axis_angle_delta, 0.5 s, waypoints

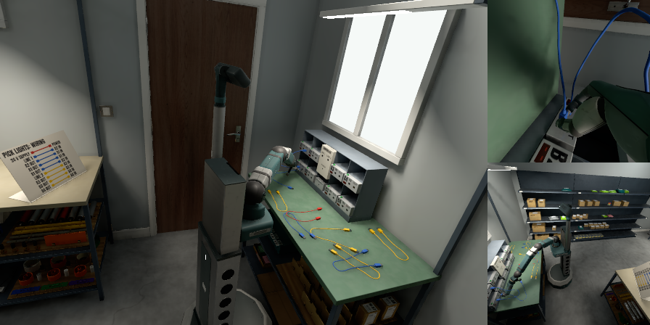R 747 497 73, 82 -7 -57, 8 100 -1, 3, tips 19 33 124, 16 58 126, 7 45 62. Base. Camera -514 -911 918, 44 80 -41, 89 -45 10

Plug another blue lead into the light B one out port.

position: -0.6 -0.2 0.1; rotation: 0.33 0.49 0.81 0.2; gripper: 0.0; thumb: -0.1 1.1 -0.3; index: 0.0 -1.0 -0.3; middle: 0.0 0.0 0.1
base: 0.0 0.0 0.0
